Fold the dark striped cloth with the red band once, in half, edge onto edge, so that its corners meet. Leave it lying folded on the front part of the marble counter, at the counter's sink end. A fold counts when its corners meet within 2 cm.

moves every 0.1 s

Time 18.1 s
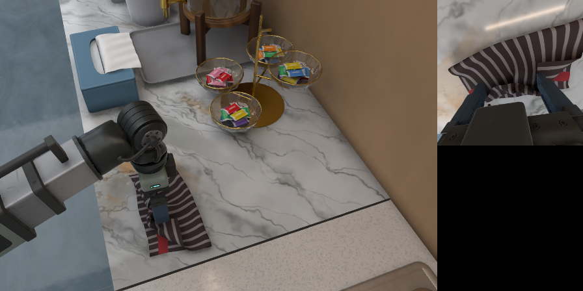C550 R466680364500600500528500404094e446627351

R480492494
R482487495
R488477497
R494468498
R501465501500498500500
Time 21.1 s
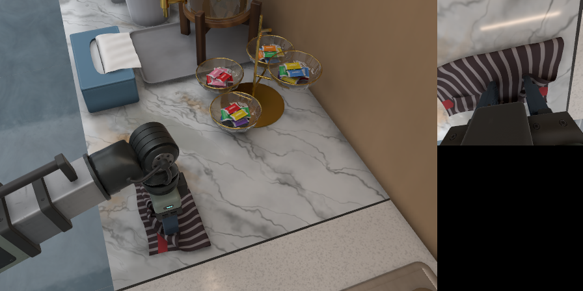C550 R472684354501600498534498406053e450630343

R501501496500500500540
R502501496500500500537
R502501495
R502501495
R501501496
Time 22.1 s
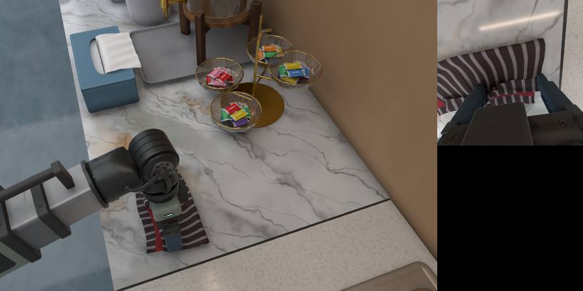C550 R472683349501600498534498406094e450629339

R485491492
R482491491
R481493491
R481492491
R483487492
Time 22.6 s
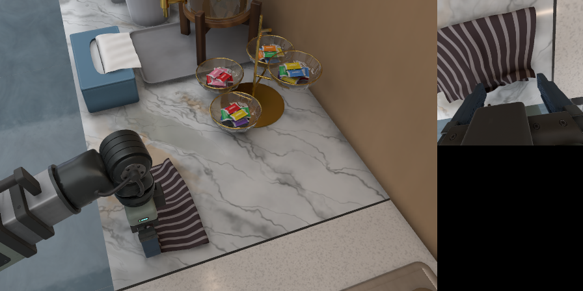C550 R462678345501600498534498406094e441626335

R489478495
R495469500500499500460
R503470516500495500460
R509475533500491501460
R513483543501489501500
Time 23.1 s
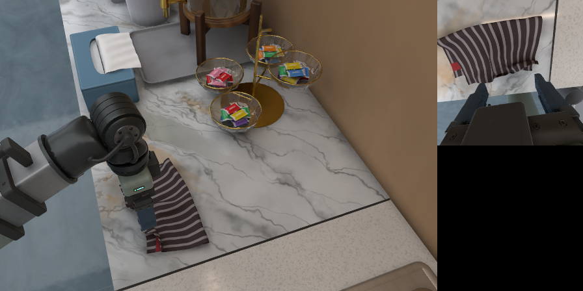C550 R462664351501600498541498409086e441614340

R515489546502488501460
R512494538501489501460
R509496528501490500460
R504499514501494500460
R501500504501498500460
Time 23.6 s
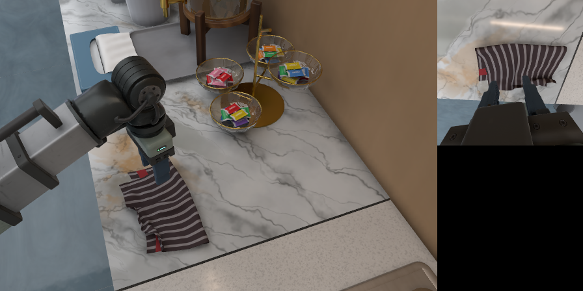C550 R467661369500600500557500418040e448610355

R500500500501499500468
hold
hold
hold
hold
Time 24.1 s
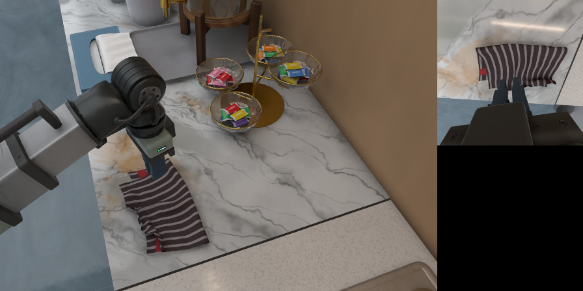C550 R467661368500600500558500418013e448610355

R486509504500505500518
R471518507500509500500
R467523508500509500500
R470525508500509500500
R473528508500510500500
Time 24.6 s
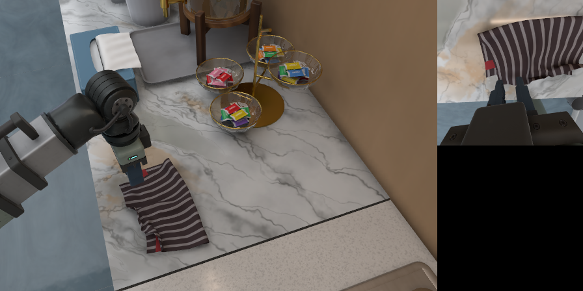C550 R453672372500600500544500410027e435619357

R476531506500510500500
R484528504500508500500
R492521502500505501500
R496515502500503501500
R499509501500501500476
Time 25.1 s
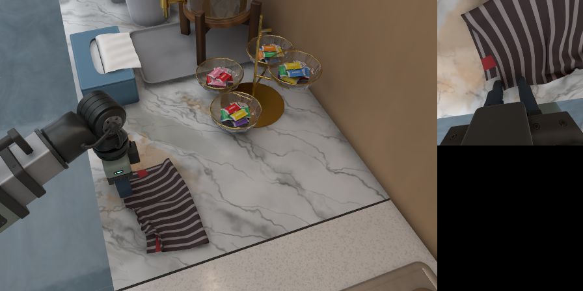C550 R447684374500600500534500406031e428630358

R500505500
hold
hold
R500501500
hold
